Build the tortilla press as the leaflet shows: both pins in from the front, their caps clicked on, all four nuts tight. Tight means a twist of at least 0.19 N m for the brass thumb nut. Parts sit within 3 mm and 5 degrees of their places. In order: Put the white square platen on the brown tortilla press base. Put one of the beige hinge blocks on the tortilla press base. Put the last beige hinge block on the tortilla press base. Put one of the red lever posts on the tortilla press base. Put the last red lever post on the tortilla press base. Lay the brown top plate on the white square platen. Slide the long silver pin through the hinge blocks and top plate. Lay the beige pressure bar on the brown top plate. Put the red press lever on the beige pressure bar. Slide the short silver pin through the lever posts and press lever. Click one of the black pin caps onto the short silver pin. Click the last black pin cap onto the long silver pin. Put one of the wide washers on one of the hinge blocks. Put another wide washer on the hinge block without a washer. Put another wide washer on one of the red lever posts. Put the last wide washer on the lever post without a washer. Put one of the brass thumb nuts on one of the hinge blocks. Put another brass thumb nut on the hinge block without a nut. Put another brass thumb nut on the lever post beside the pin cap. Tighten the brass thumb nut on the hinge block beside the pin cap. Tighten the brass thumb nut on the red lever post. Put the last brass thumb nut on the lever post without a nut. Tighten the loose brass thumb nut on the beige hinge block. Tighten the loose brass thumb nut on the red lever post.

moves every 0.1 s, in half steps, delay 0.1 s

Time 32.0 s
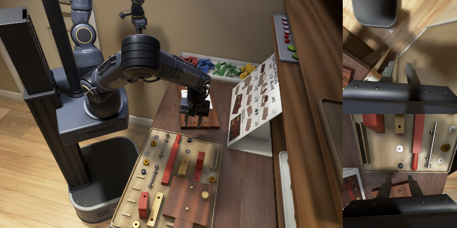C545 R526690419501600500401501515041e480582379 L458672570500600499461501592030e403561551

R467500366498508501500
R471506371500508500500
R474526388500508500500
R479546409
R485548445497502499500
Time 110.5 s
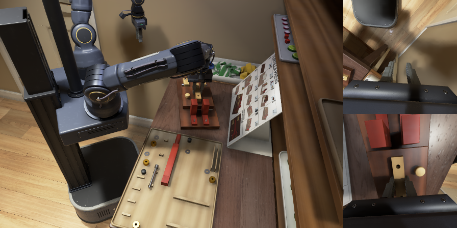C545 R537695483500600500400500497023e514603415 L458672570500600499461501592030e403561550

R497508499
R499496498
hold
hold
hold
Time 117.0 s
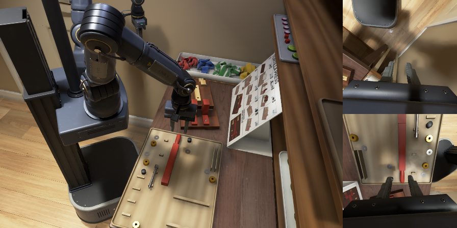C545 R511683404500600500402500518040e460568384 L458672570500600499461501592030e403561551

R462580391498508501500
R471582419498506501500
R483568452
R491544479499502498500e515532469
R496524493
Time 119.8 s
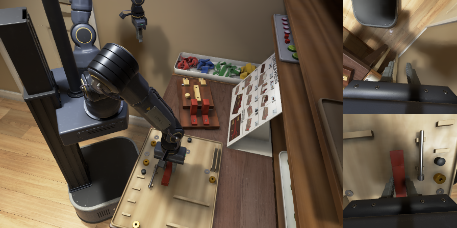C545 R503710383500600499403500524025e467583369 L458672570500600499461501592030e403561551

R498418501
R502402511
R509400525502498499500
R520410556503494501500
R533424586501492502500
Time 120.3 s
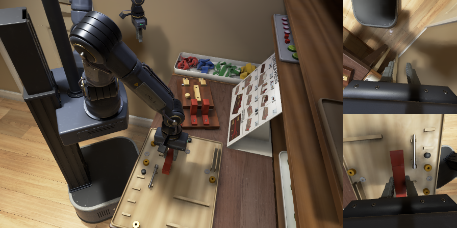C545 R504690385500600499403500524025e457569381 L458672570500600499461501592030e403561551

R542452611500490500500e514500507
R546474625500488500500e542524477
R546492628502488499500e571542466
R547498630502488499500e592552476
R547500630502488499500
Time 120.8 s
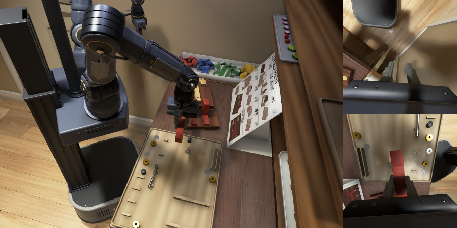C545 R515679413500600499401500515025e463570383 L458672570500600499461501592030e403561551

R548500631502488499500
R547498630502488499500
R548498631502488499500
R546498632502488499500
R543502625500490500500e590554575
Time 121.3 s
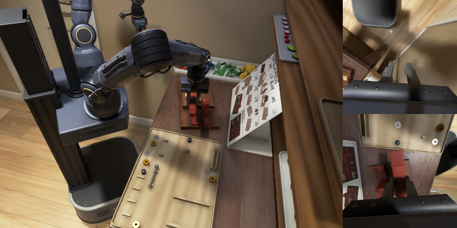C545 R528679447500600499400500504025e491584389 L458672570500600499461501592030e403561550

R537512607500490500500e576552572
R529522584502492499500e557546561
R517522548
R506516520502498499500
hold
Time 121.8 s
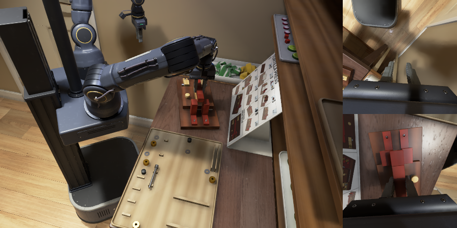C545 R537683472499600499400499497025e508596405 L458672570500600499461501592030e403561550

R499500498
hold
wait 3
R498500501
hold
R497502499
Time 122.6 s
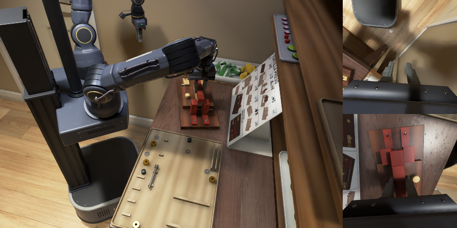C545 R537684472500600499400500496025e509596405 L458672570500600499461501592030e403561550

R499504498
R499508498
R499510498
R497510499
R497510499
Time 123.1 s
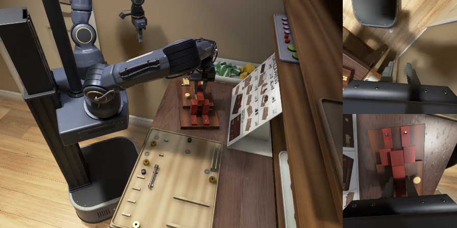C545 R537686472500600499400500496025e509597406 L458672570500600499461501592030e403561550

R497510499
R499510498
R499508498
R499508498
R497510499
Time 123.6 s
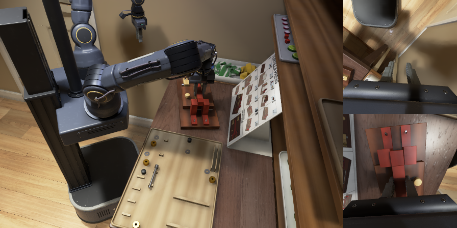C545 R537689472500600499400500496025e510599406 L458672570500600499461501592030e403561550

R497510499
R498510501
R500510500
R499510498
R499506498
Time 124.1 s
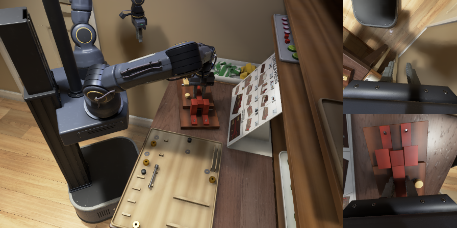C545 R537692472500600499400500496025e511600407 L458672570500600499461501592030e403561550

R499504498
R499498498
hold
hold
hold
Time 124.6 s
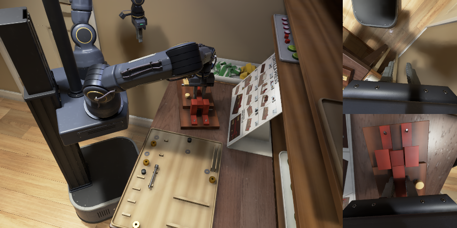C545 R537693472500600499400500496025e511600407 L458672570500600499461501592030e403561551

hold
hold
R497498499500500500515
hold
hold
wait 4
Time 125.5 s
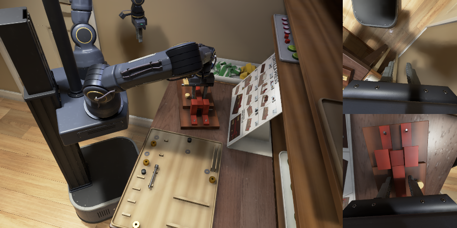C545 R537693472500600499400500496040e511600407 L458672570500600499461501592030e403561550

hold
R500486500
R498470497500500500484
R491452487
R481446467500502500500
R467458435500506500500
R454480404500508500500
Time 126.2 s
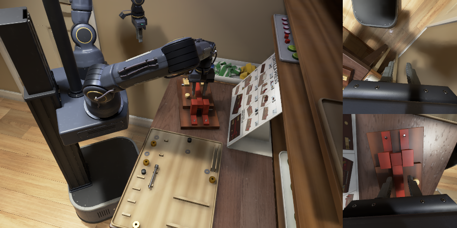C545 R536684469500600499400500497030e507594403 L458672570500600499461501592030e403561550

R444496386500510500500e425454422
R438498380500510500500e411454427
R436500377500510500500
R435500375500510500500
R437498374500510500500
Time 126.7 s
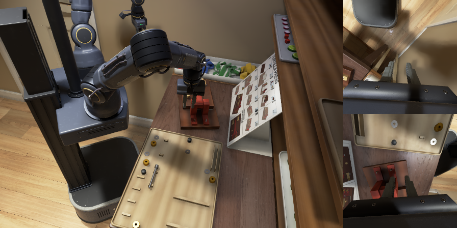C545 R522682440501600500400501505024e485581386 L458672570500600499461501592030e403561550

R436498372500510500500
R437498374499510503500
R438502376499512503500
R439516377500510500500
R439536377500510500500
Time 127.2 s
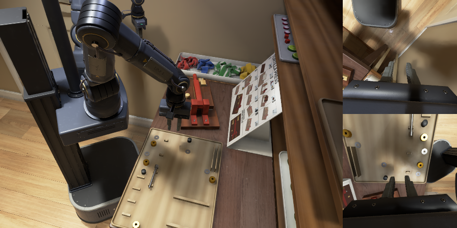C545 R505682408500600500401500515024e457565388 L458672570500600499461501592030e403561551

R437558379498510501500e493516464
R438576383498508501500
R450580409500506500500
R467570438499504498500
R484546468
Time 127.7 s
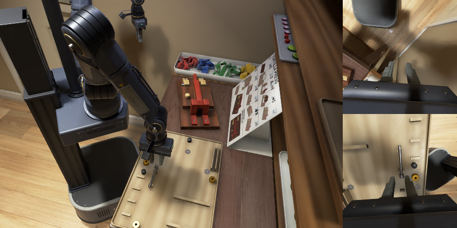C545 R490698379500600501403500523024e453570379 L458672570500600499461501592030e403561551

R495524489
R499508498498500501500
hold
hold
hold
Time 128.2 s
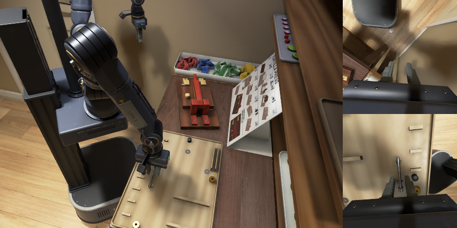C545 R488705374500600500403500524024e455575373 L458672570500600499461501592030e403561551

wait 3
R498500501
hold
hold
R498498501
R498500501
R498504501
R500512500
R500522500500502500500
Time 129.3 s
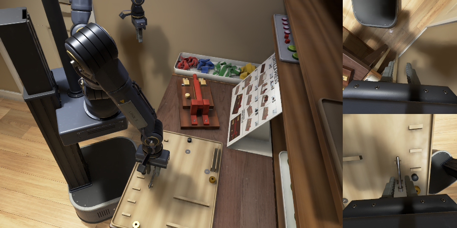C545 R488705375500600500403500524024e456575373 L458672570500600499461501592030e403561551

R500528500
R498522501
R498514501
hold
hold
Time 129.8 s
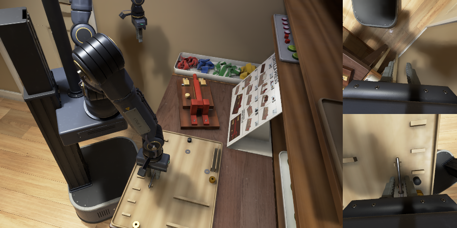C545 R488711375500600500403500525024e460579370 L458672570500600499461501592030e403561551

R499498498
R499498498500500500476
hold
hold
hold
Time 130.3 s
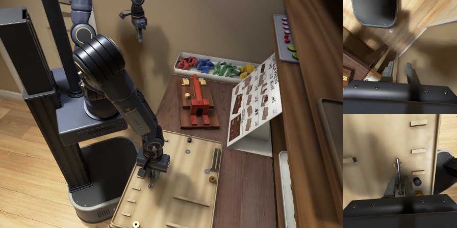C545 R488711374500600500403500525011e460579370 L458672570500600499461501592030e403561551

hold
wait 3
L503498493
L511496483497502499470
L530496459490504499500
R498498501 L550494434483504497500
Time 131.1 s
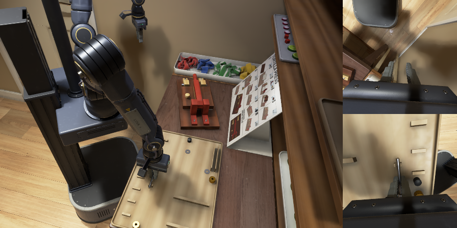C545 R488711374500600500403500525007e460579370 L459672568500600499461501592030e403561551

R498490501 L567496413481504496500
R498476501 L576496397478506495500
R500446500 L582498391475508495500
R501420504500498500500 L581496394474506493500
R504404524502486499500 L581496394476506492500
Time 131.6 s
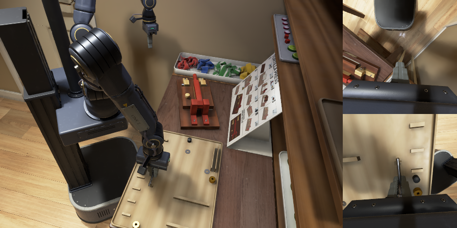C545 R489705374500600500403500525007e457575373 L477671545502598481466518592000e415563552

R509406547502470499500 L583498393476506492500
R521422580503448501500 L585498392476506492500
R529444610504430499500 L585498392476506492500
R534470628506420498500 L585496389475506490500
R534488636506414498500 L585496389475506490500
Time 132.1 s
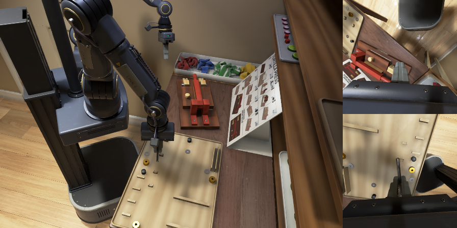C545 R493684390500600501400500491007e450560397 L499670517506592461473540588000e434570551

R537498636506412498500 L585494389475506490500
R537502633507412496500 L586492391476506492500
R540502634507414496500 L585498392475506490500
R538500635506414494500 L585508392476504489500
R538500635506412494500 L585526392476504489500
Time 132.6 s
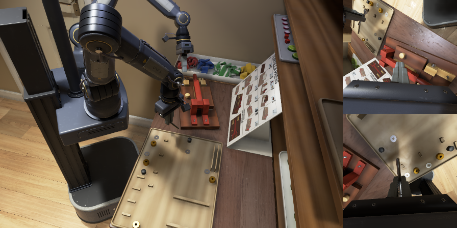C545 R503683424499600505435503424007e462570382 L521670488509580441481560578000e454582547

R534504626506418494500 L581540397476504489500
R527526607504432495500 L572548410477504491500
R518544586504446495500e606576531 L562544423482502490500
R509546554502466496500e573560524 L543532448488500493500
R503532522501486497500 L521516474494500494500
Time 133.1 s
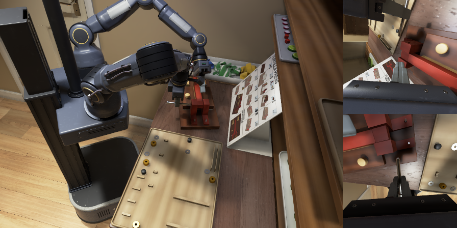C545 R511688454499600508497508400007e494590384 L541679463511566426488575565000e473604538

R499516506 L506504494
R498504501502500499500 L501498502499500498500
hold
L498500501
hold
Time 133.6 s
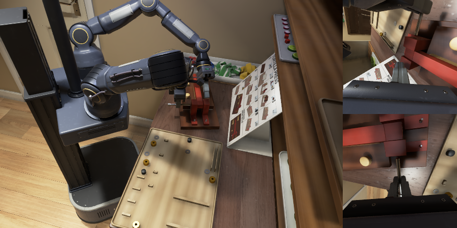C545 R512693457500600509504509400007e499595386 L545681459512564424490577563000e475608537

hold
L497498502
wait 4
L498500501
L499502503
L499504503
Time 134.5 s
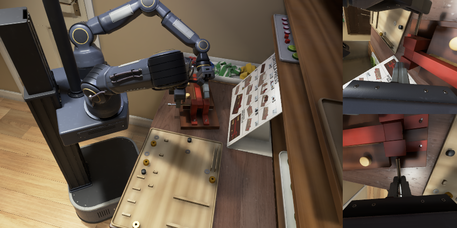C545 R512693457500600509504509400007e499595386 L545682459512564424490577563000e475609537

L498508504
L497512502
L497512502
R498498501 L498512501
L498510501
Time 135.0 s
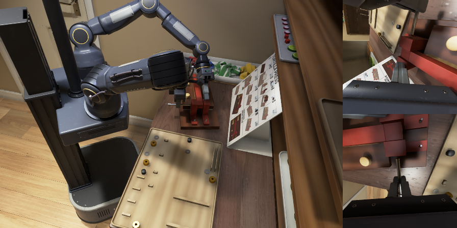C545 R512693457500600509504509400007e499595386 L545685460512564424490577563000e476610537

L497510499
hold
hold
R501498502
R504498502
R507498500
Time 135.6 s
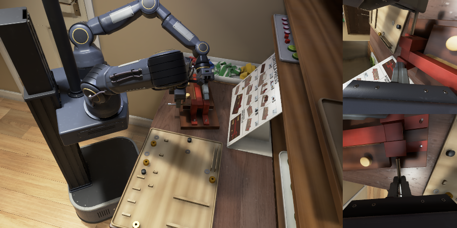C545 R513693457500600509504509400007e499595386 L545685460512563424490577563000e476611537

R509498499
R510498501
R510498501
R510498501
R510498501
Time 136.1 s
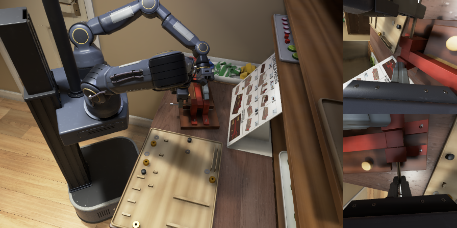C545 R515693457500600509504509400007e499596386 L545685460512563424490577563000e476611537

R512498500
R512498500
R510498501
R508498502
R510498501
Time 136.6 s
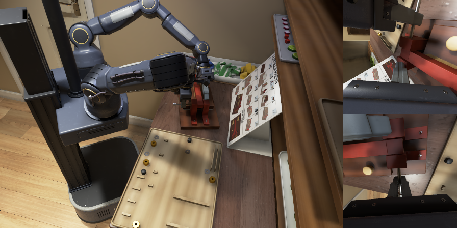C545 R518693457500600509504509400007e500597386 L545685460512563424490577563000e476611537

R510498501
R510498501
R510498501
R511498502
R510498501
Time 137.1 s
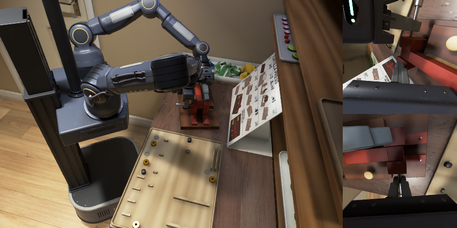C545 R522693457500600509504509400007e501598386 L545685460512563424490577563000e476611537

R510498501
R510498501
R508498502
hold
hold
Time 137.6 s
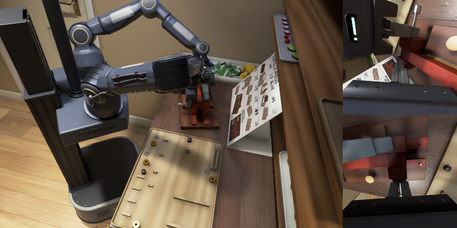C545 R524693457500600509504509400007e502598386 L545685460512563424490577563000e476611537

R498498501500500500519
hold
hold
hold
hold
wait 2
